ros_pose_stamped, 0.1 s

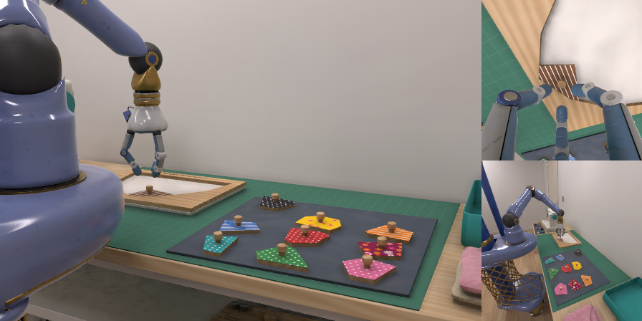R 494 111 77, -1 0 -100, 61 -79 -1, 34, tips 0 -25 146, 22 13 146, -22 13 146. Base. Camera -479 -627 346, 87 45 -20, 46 -89 -1
pose: {position: {x: 0.4937, y: 0.1111, z: 0.0769}, orientation: {x: -0.946, y: -0.323, z: 0.002, w: 0.003}}
gripper: {position: 0.0341}
thumb: {thumb_x: 0.0000, thumb_y: -0.0250, thumb_z: 0.1463}
index: {index_x: 0.0215, index_y: 0.0125, index_z: 0.1462}
middle: {middle_x: -0.0217, middle_y: 0.0127, middle_z: 0.1463}
base: {forward: 0.0000, left: 0.0000, turn_left: 0.000}

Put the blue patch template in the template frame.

pose: {position: {x: 0.4855, y: 0.0879, z: 0.0826}, orientation: {x: -0.946, y: -0.323, z: 0.002, w: 0.003}}
thumb: {thumb_x: 0.0000, thumb_y: -0.0251, thumb_z: 0.1463}
index: {index_x: 0.0218, index_y: 0.0126, index_z: 0.1459}
middle: {middle_x: -0.0218, middle_y: 0.0126, middle_z: 0.1460}
